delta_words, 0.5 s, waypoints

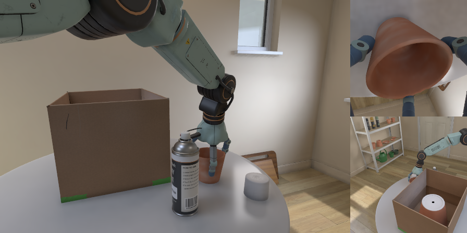R 108 269 625, 1 94 34, 3 -34 94, 88, tips 0 -55 147, 45 26 147, -42 24 147. Camera 337, 0 21 98, 100 0 0

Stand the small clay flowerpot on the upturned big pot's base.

R up 20 close 16t500514499i482490497m517490497
